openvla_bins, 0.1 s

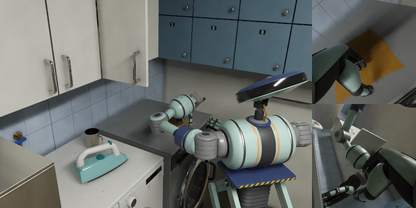R 325 128 1743, -85 -37 37, -24 -36 -90, 59, tips 15 11 125, 21 84 126, 4 85 125, -12 85 122. L 189 123 1828, 11 92 37, 75 17 -64, 49, tips 15 -15 124, 21 -79 125, 4 -79 125, -12 -80 121. Camera 1716, 0 -92 -39

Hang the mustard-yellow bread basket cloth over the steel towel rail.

132 139 136 93 124 135 129 128 128 128 128 128 128 128 127 128 128 128 128 128 128 128 128 128 128 131 128 128 128 128 128 128 128 128 128 128 128 128
